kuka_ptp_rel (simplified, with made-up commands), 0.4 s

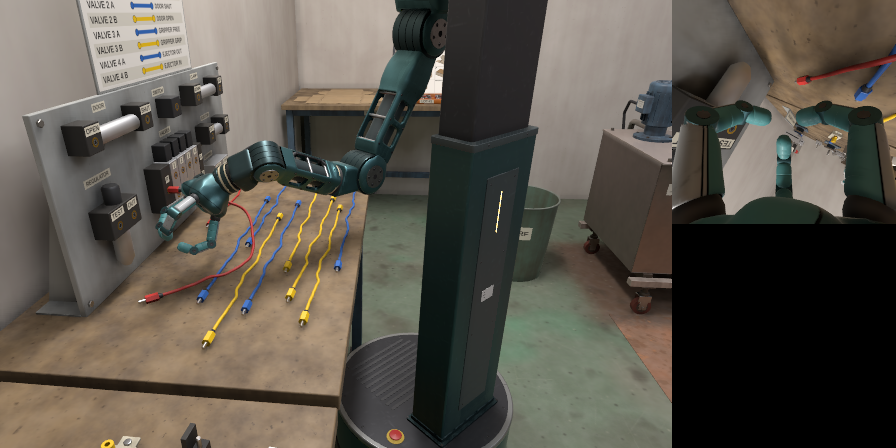R joints -91 26 89 -42 -62 -78, 127 628 897, -7 80 -60, -99 -15 -8, 32, tips 0 -25 137, 21 12 136, -21 12 136. Torso joints 610. Base. Camera -690 864 1290, 71 -56 -42, -62 -78 -2

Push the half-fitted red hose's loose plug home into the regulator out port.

PTP_REL {A1 -0.96, A2 0.62, A3 -2.54, A4 -1.69, A5 6.28, A6 -13.94}
GRIP(32.1)
